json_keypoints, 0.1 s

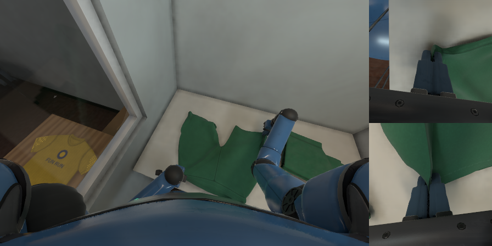R 509 -518 50, 9 -3 -100, 34 94 0, 7. L 253 28 26, 16 -6 -98, 93 -33 17, 3. Base. Head 0 57. Camera 100 0 811, 54 0 -84, 0 -100 0
{"right": {"points": [497.6, -514.3, 169.2, 504.5, -530.7, 49.8, 513.5, -505.6, 49.8]}, "left": {"points": [233.8, 35.5, 144.0, 263.9, 24.2, 27.8, 242.6, 31.9, 23.8]}, "base": [0.0, 0.0, 0.000], "head": [-0.001, 0.999]}

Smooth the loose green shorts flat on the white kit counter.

{"right": {"points": [497.4, -518.3, 175.8, 504.4, -534.6, 56.4, 513.3, -510.1, 56.4]}, "left": {"points": [233.9, 35.5, 143.7, 263.1, 24.7, 27.3, 242.9, 32.0, 23.6]}, "head": [-0.002, 0.999]}
